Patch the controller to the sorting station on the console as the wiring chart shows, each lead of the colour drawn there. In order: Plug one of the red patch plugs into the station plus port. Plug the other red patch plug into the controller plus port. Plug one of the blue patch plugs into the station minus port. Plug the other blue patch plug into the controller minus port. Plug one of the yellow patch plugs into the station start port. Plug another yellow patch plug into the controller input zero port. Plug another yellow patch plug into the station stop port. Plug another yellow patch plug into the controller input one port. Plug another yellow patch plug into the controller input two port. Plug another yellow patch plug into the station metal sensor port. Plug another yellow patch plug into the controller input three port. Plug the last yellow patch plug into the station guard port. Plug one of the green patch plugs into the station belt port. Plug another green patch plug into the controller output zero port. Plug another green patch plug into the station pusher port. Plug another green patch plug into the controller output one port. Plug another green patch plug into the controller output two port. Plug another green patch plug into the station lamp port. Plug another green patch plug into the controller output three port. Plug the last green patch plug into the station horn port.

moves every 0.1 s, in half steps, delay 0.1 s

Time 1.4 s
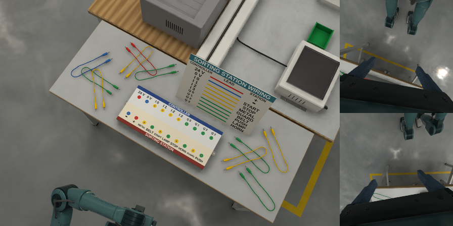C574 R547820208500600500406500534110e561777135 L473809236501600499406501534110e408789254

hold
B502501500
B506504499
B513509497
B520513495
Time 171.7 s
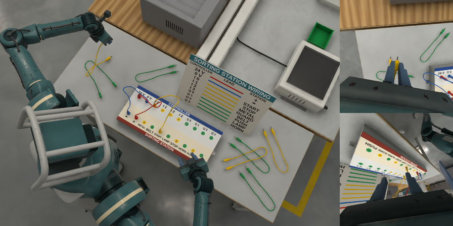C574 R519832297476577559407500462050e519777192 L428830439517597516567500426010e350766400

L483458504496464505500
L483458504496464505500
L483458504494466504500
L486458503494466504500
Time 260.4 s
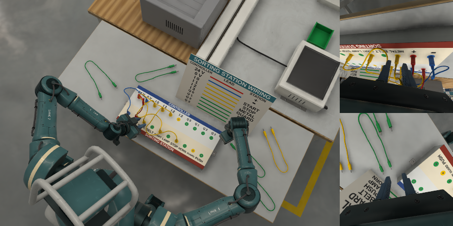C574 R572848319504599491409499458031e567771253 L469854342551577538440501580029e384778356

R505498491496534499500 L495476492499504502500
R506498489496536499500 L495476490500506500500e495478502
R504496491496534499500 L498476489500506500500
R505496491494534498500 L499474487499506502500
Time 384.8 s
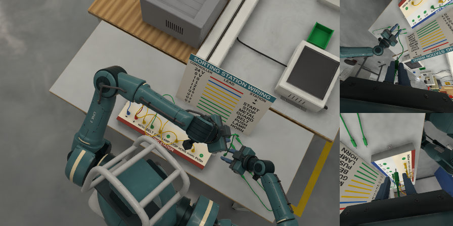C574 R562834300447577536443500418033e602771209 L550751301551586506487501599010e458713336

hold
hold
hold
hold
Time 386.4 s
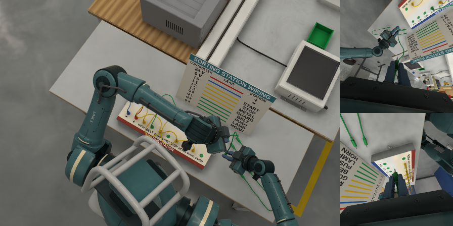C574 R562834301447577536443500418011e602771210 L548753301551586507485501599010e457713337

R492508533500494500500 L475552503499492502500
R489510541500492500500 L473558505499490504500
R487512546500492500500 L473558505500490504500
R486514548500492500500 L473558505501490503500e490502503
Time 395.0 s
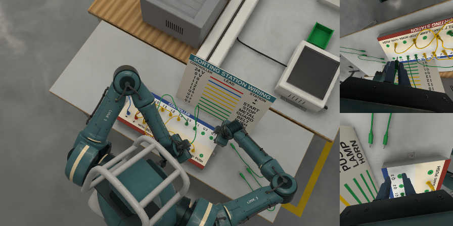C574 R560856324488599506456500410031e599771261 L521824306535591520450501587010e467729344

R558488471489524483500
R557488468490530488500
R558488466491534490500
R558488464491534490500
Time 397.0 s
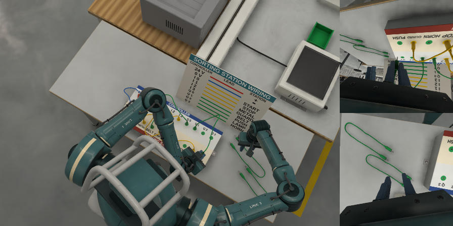C574 R590850308494596474402499521031e601765254 L540845302551576539439501579010e485765339

R506498496493536502500 L505534504e488556510
R506498496492536503500 L503530503e486552510
R506500496492536503500 L502524501e487544506
R504500495494536504500 L500520500e491534501
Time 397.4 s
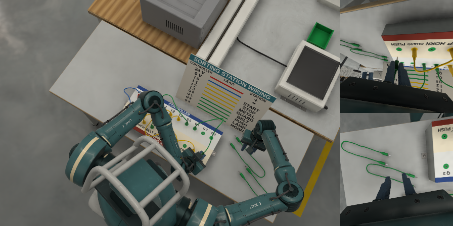C574 R592850307484595472412500547031e601766254 L540852303551576539439501579010e483776341

R504500495494536504500 L500520500e491530501
R505500498494536504500 L500518500e491528501
R502502501493534506500 L500512500e491524501
R497504501493534506500 L500508500e491522501
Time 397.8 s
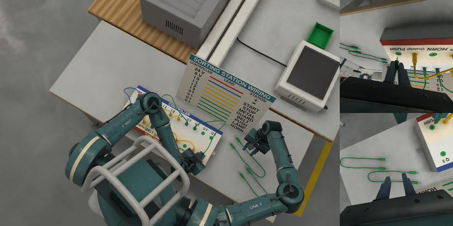C574 R593850306475593473425499567031e602767253 L540856303551576539439501579010e481781341

R492506503493536506500
R492510505495536509500
R489512507494534511500
R490510509494534511500
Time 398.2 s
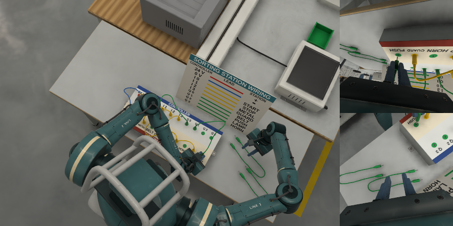C574 R591852307461589477449500586031e602770253 L540856303551576539439501579010e480784342

R488510508496534511500
R491510507496536511500
R491510507496536511500
R490508509498534512500
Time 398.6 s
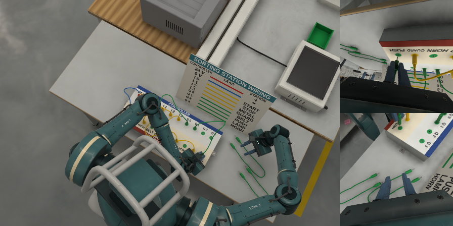C574 R589854309449585486473500596031e602774251 L540856303551576539439501579010e480784342

R490508509498534510500e503506486
R491508512500536511500e504506484
R491510512499536513500
R492510510499536513500
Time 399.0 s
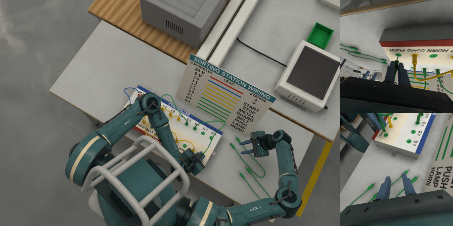C574 R587856311441580498496499600031e602775249 L540856303551576539439501579010e480784342

R494508511502534511500
R492508510502534511500
R492510510502534511500
R493510512505534510500
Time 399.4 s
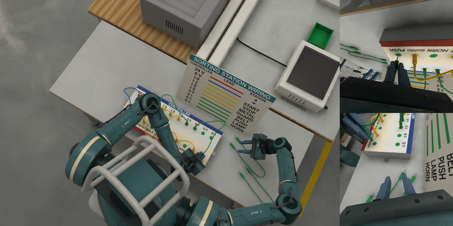C574 R585858313435575515522500597031e603778244 L540856303551576539439501579010e480784342

R495510513505536510500
R494510511505534510500
R492512510505530510500
R493514508505526508500
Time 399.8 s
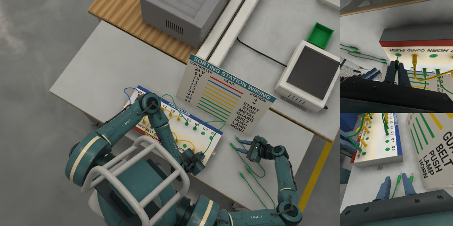C574 R584861315436568536549500587031e603782236 L540856303551576539439501579010e480784342

R492514510504522506500
R495514509504518506500e494520481
R495510507503512503500e495520485
R497506503501508503500e495514490
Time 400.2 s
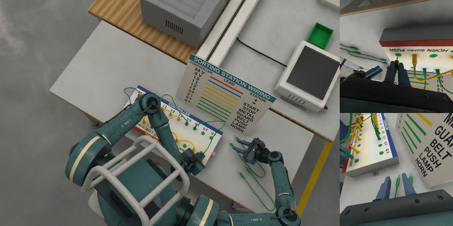C574 R582864317439565546560500580031e602785232 L540856303551576539439501579010e480784342

R499502502
hold
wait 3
R497500501
hold
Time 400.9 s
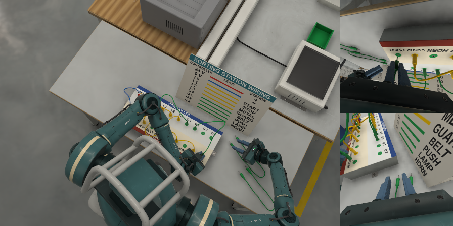C574 R582864317439564547561500579031e602786232 L540856303551576539439501579010e480784341

hold
hold
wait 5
L500504500e496512500
L497506501e490520503
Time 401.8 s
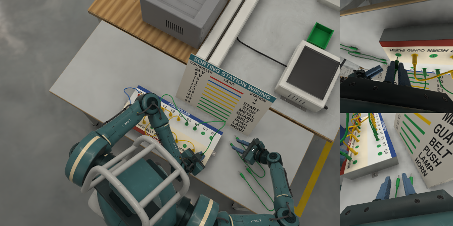C574 R582864317439564547561500579031e602786232 L540856303551576539439501579010e480784341

L497506501e489522502
L498506499e491520501
L500508500e494514498
L500510500
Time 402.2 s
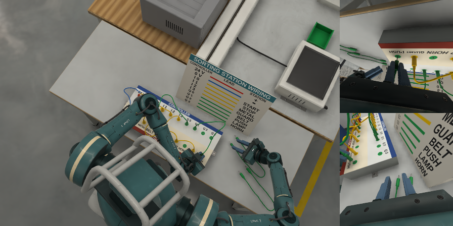C574 R582864317439564547561500579031e602786231 L540858303551576539439501579010e478788342

L500510500
L500510500
hold
hold
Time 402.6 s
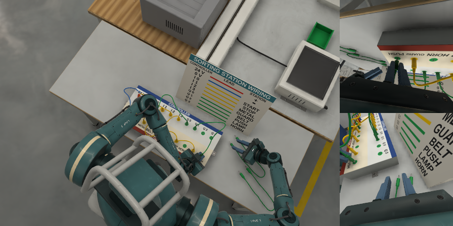C574 R582864317439564547561500579031e602786232 L540859303551576539439501579010e477789342

L500504500500500500500
hold
hold
L500506500
L500508500
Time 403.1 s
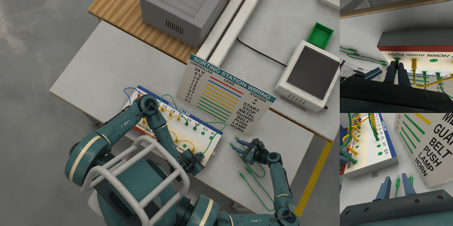C574 R582864317439564547561500579031e602786232 L540859303552576540439501579010e477790341

R500500500 L502512501
L502514501
L500516500
L500518500
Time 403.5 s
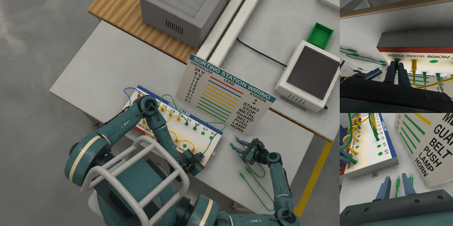C574 R582864317439564547561500579031e602786232 L540860303552576540439500579010e477790341

L500516500
L502516501
hold
hold
